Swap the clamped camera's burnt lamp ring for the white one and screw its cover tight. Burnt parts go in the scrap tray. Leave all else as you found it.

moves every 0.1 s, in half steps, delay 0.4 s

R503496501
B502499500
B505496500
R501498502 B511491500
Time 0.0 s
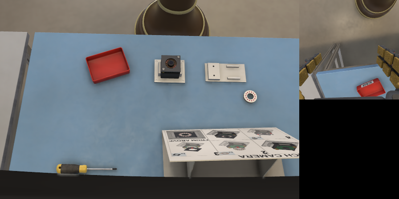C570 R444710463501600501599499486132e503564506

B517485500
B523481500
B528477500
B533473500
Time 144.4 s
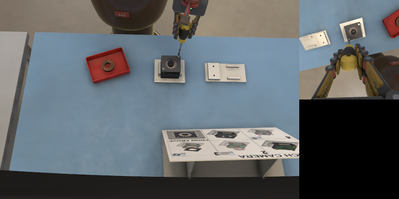C570 R533697381499600500403499524030e496557449

R498498501500630500500
R498498501500630500500
R498498501500628500500
R497498502500628500500
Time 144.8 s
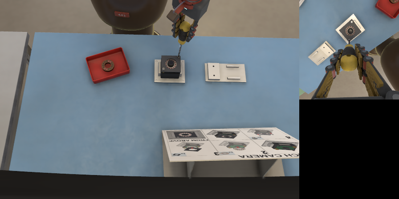C570 R533698380499600499429500570030e497557448

R497498502500628500500
R497498502500630500500
R497498502500630500500
R497498502500628500500
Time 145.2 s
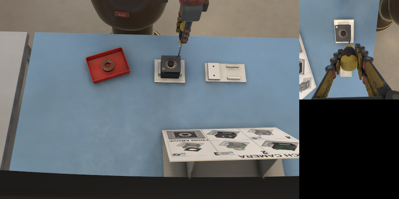C570 R533698379499600500510500599030e497557448

R495498503500628500500
R495498503500628500500
R496498505500630500500
R498498504500628500500
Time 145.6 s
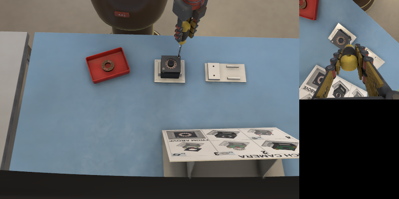C570 R532699378500600501584500554030e497557447

R498498504500628500500
R498498504500628500500
R498498504500630500500
R498498504500630500500
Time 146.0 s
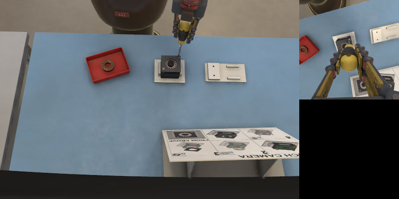C570 R530699379501600501595499468030e497557447

R498498504500628500500
R498498504501628502500
R499492503501602502500
R499482503501556502500
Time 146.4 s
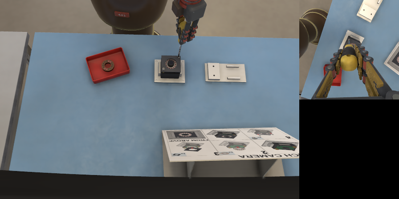C570 R530699380502600500534499406030e497557448

R498478504500490500500
R498484504500426500500
R498494504500386500500
R498496501500374500500
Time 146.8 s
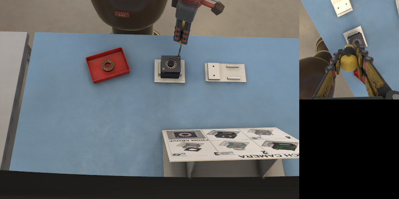C570 R530698381501600499459500409030e497557448

R499496498500374500500
R497496499500372500500
R498496501500372500500
R498496504500372500500
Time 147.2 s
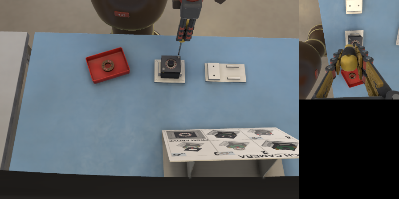C570 R530696381501600500510500400030e496556449

R499496503500372500500
R499498503500370500500
R498498501500370500500
R498496501500372500500
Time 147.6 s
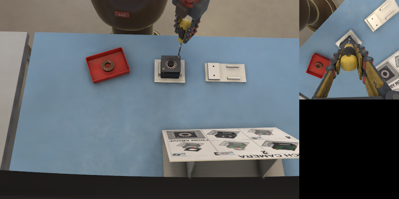C570 R530696379501600501583500445030e496556449

R499496503500372500500
R500496504500372500500
R500496504500372500500
R499496503500372500500
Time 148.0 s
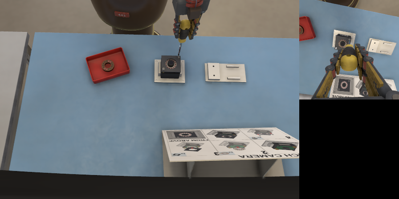C570 R531696378500600501595500531030e497556449

R497496502500370500500
R498498504500370500500
R498496504500372500500
R498496504500372500500
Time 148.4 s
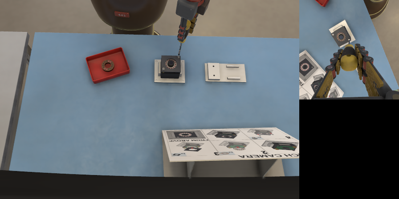C570 R533696378499600501536500593030e497556449

R498496504500372500500
R498496504500370500500
R498496504500398500500
R499496503500446500500
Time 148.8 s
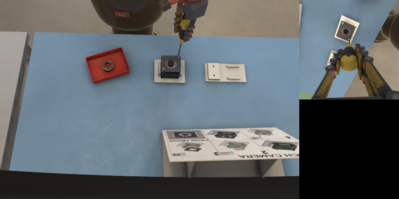C570 R533696380499600500450499587030e497556449

R499496503499484498500
hold
hold
R497508502500500500500
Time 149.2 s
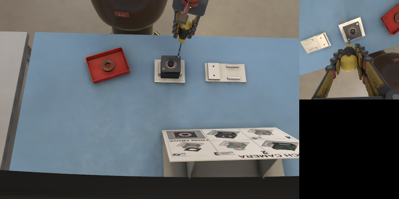C570 R533696381499600499404499527030e496556449

R497518502500508500500
R498516501500550500500
R500504500500596500500
R499500503500622500500
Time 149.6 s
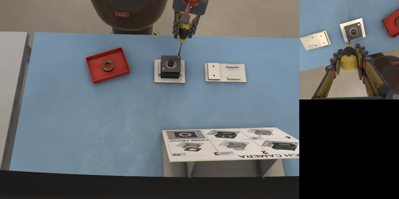C570 R533696381499600499403500524030e496556449

R498500501500628500500
R498500501500630500500
R498500501500630500500
R498500501500630500500
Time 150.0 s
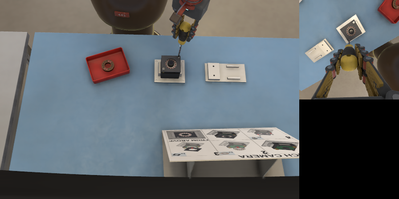C570 R533699380499600500422499562030e497557447

R496500500499630498500
R496500500499630498500
R497500502497630499500
R497500502498630501500
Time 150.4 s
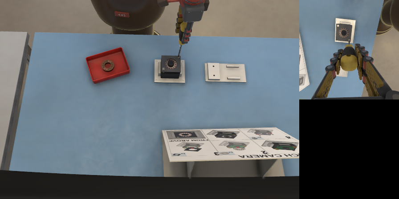C570 R533699379499600501499499600030e498557447

R497500502498630501500
R496500500500630500500
R495500503498630501500
R495500503498630501500
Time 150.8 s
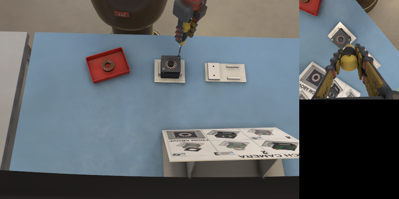C570 R532699378500600502577499563030e497557447

R496498505498630501500
R496498505498630501500
R496498505498630501500
R498498504498628501500
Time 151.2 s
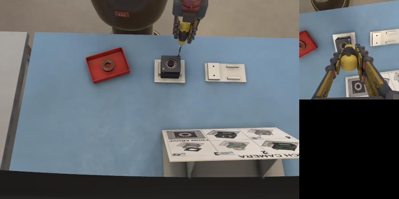C570 R530699378501600502598499479030e497557446

R498498504499628503500
R498498504499628503500
R498496504498620501500
R498488504498580501500
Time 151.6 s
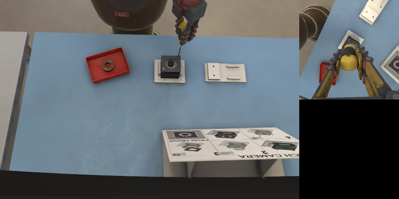C570 R529699380502600500544499410030e497557447

R498480504500526500500
R498480501501456502500
R498488501501404502500
R498496501500376500500
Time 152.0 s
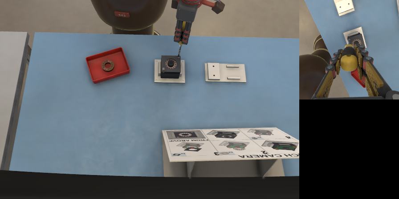C570 R530699381501600499462500407030e497557447

R498496501500372500500
R498496501500372500500
R498496501500372500500
R498496501502372499500
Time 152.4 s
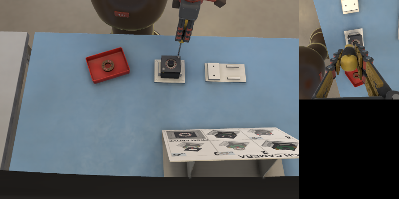C570 R530696381500600500498500400030e496556448

R498496501500372500500
R498496501500372500500
R501496502500372500500
R501496502500372500500
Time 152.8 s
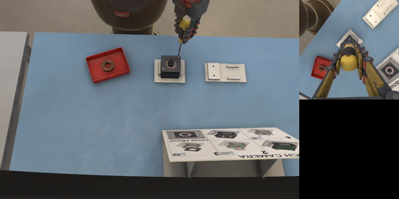C570 R530696379501600500577500436030e497556448

R501496502500372500500
R499498503500370500500
R498496504500370500500
R498496504500372500500
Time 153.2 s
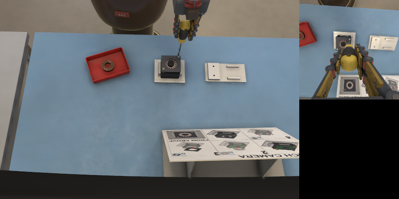C570 R531696378500600501598500519030e497556448

R499496505500372500500
R499496505500372500500
R500496504500372500500
R499496503500372500500
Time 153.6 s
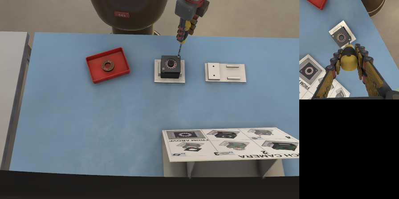C570 R532696378499600501546500589030e497556448

R498496504500370500500
R496496505500370500500
R496496505500380500500
R498496504500422500500
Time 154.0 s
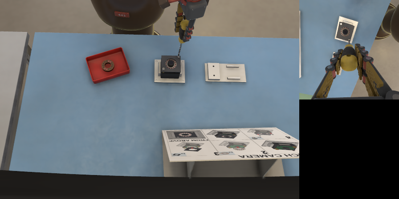C570 R534696379499600500460499592030e497556449

R498496501500466500500
R498496501
hold
hold
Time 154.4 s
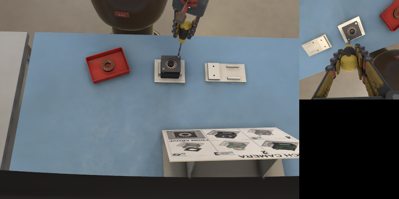C570 R533696381499600499405499530030e497556449

R498500504
R500504504
R500510504
R499512503499508498500
R498510501499548498500
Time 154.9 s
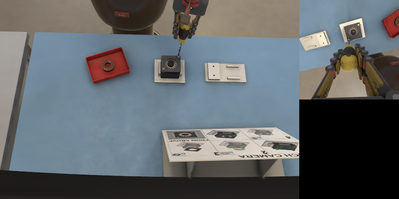C570 R533696381499600499403499524030e497556449

R498502501500596500500
R498500501500624500500
R498500501500630500500
R497500502499630498500
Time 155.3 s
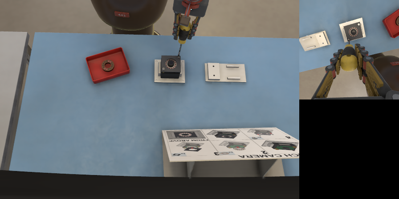C570 R533699381499600499403499526030e497557447

R497500502499630498500
R495500503500630500500
R497500502500630500500
R495500503500630500500
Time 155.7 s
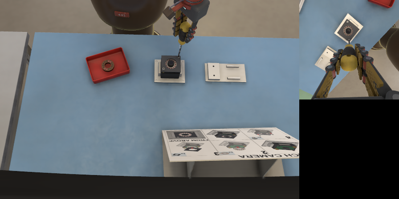C570 R534699380499600500446499584030e498557447

R495500503500630500500
R493500504500630500500
R493500504500630500500
R493500504500630500500
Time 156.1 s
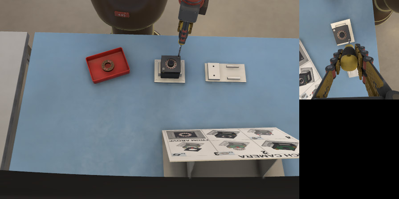C570 R533699378499600501532499595030e497557447

R496500505501628502500
R496500505501628502500
R497500506501630502500
R495500508501630502500
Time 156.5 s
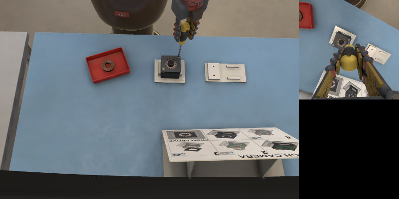C570 R531699378501600501594499534030e497557447

R495500508501630502500
R497500506501630502500
R497500506501630502500
R499500505501628502500
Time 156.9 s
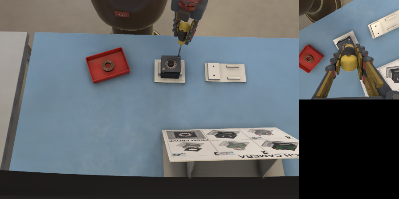C570 R530699379502600501585499448030e497557447

R499498505501620502500
R499490505501580502500
R496480505500526500500
R496480505500456500500
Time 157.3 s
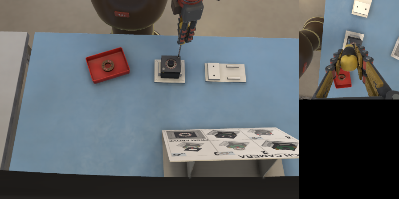C570 R530699381502600499513499401030e497557447

R497488502500406500500
R498496501501378502500
R499496498500372500500
R497496499500372500500
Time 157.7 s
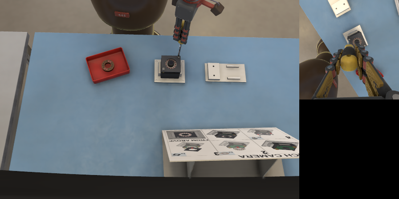C570 R530698382500600499458499409030e497556448

R496496500500372500500
R497496502500372500500
R498496501500372500500
R500496500500372500500
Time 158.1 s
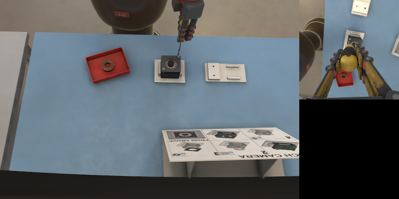C570 R529697381501600500531499405030e496556449

R500496500500372500500
R501496502500372500500
R501496502500370500500
R501496502500370500500
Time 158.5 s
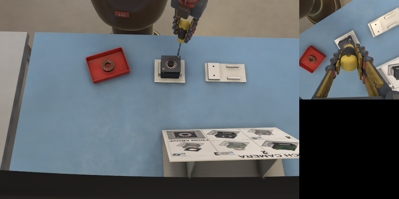C570 R529697379501600501593499464030e496556448

R499496503500372500500
R499496503500372500500
R500496504500372500500
R500496504500372500500
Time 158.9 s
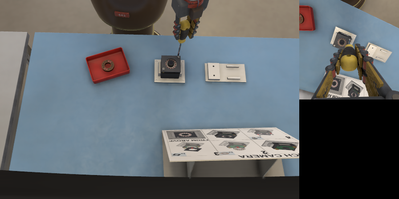C570 R531697378500600501586499550030e497556448

R499496505500372500500
R498496504500370500500
R498496504499370498500
R498496504499372498500
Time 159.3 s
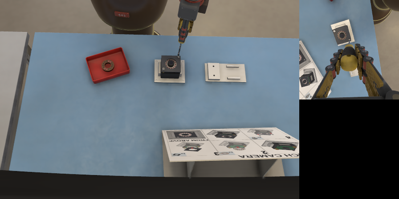C570 R533697378499600501515499599030e497556448

R499496505500380500500
R498496504500420500500
hold
hold
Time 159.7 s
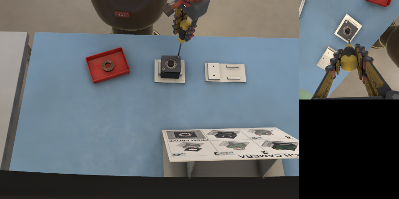C570 R533697380499600500432499573030e497556448

R499496503500500500500
hold
R498498501
R496500500
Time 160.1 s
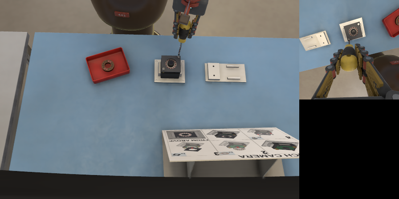C570 R533697381499600499403499525030e497556449

R496504500
R498510501
R498512501500526500500
R498506501500574500500
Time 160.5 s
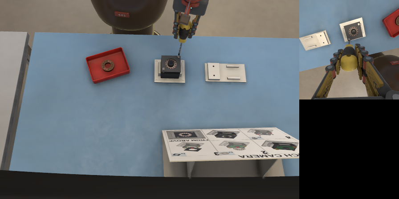C570 R533697381499600500403499524030e497556448

R497500502498612501500
R498500504498626501500
R498500504498628501500
R497500502500630500500
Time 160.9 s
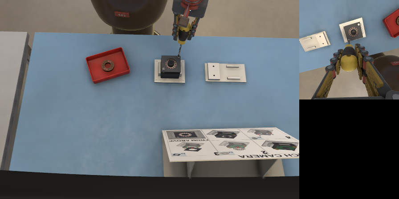C570 R533699381499600500404499530030e497557447

R497500502500630500500
R497500502500630500500
R498500501500628500500
R498500501500628500500
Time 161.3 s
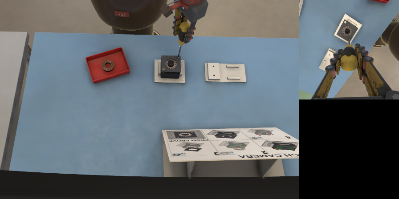C570 R533699380499600500456500590030e497557447

R498500501500628500500
R497500502498630501500
R498500504497630499500
R498500504497630499500
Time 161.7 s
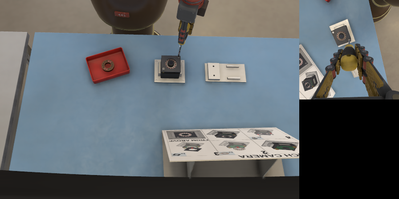C570 R532699378500600501543499590030e498557446

R497500502497628499500
R497500502500628500500
R497500502500630500500
R498500504498630501500
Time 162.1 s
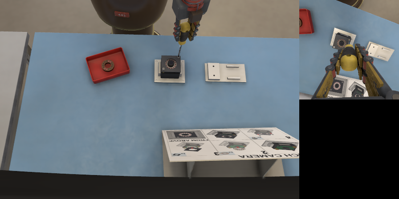C570 R531699378500600502597499523030e498557446

R496500505498630501500
R496500505497628499500
R496500505497628499500
R498500504498630501500
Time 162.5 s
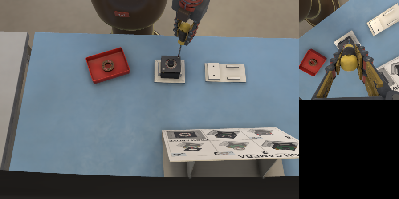C570 R530699379501600501579500439030e498557446

R499494503498604501500
R499482503500554500500
R497476502500490500500
R494478501500430500500
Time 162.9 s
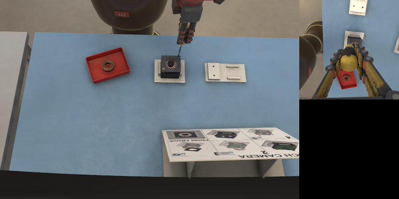C570 R530699381501600500502500400030e497557447

R493486500500390500500
R492488495500376500500
R490490492500376500500
R488490491500376500500
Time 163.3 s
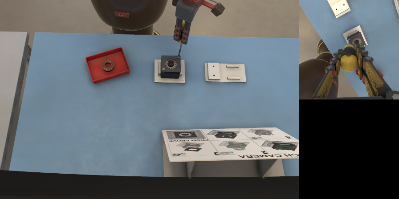C570 R530697381501600499461500408030e497556448

R485490490500376500500
R482490490500376500500
R481492488500376500500
R481492488500374500500
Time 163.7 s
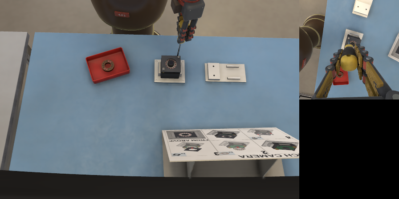C570 R528695379501600500539500408030e496556448

R480492486500374500500
R480494486498374501500
R480496486498376501500
R480498486500376500500
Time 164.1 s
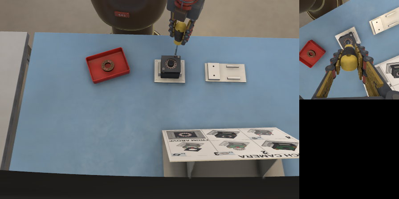C570 R526694375501600501595500469030e495556448

R480498486500374500500
R481500488500374500500
R482500490498374501500
R483502491500376500500
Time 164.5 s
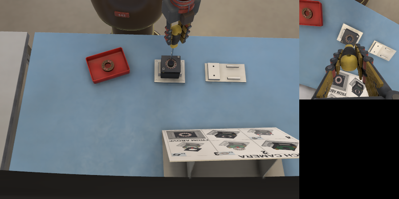C570 R523693371500600501585500553030e494556446

R484502493500376500500
R487504494500374500500
R490504494498374501500
R492504498500374500500
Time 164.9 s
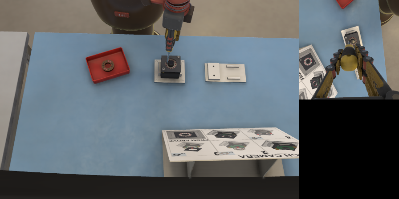C570 R521694368499600501514499599030e493556444

R496502500500402500500
R497500502499448498500
R497496502499484498500
hold
